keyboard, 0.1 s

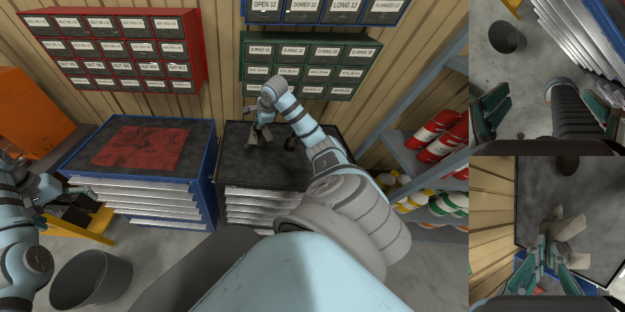R 108 425 547, -4 90 44, 10 44 -89, 5. L -506 480 190, 0 100 0, 76 0 65, 120. Camera 609, 0 76 65, 100 0 0

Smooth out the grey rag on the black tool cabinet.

R> a1 f12 s12 k3 q1 x1
